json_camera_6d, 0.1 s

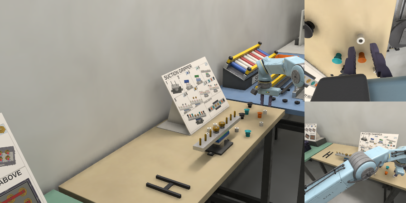R 564 9 1833, 4 94 34, 82 16 -55, 28. Base. Camera 715, -5 -94 -34
{"arm": {"position": [0.564, 0.009, 1.833], "rotation": [0.575, -0.304, 0.759, 0.817, 0.164, -0.553], "gripper": 0.028}, "base": [0.000, 0.000, 0.000]}

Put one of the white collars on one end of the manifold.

{"arm": {"position": [0.565, 0.024, 1.839], "rotation": [0.575, -0.302, 0.760, 0.816, 0.155, -0.557], "gripper": 0.028}, "base": [0.000, 0.000, 0.000]}
